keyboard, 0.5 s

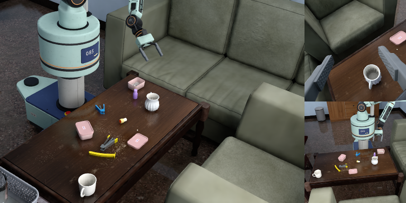R 98 965 1783, 51 48 -71, -84 12 -53, 80. Camera 1696, 5 58 82, 100 -9 0

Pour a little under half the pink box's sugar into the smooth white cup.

> d7 f89 w51 i2 q17 j8
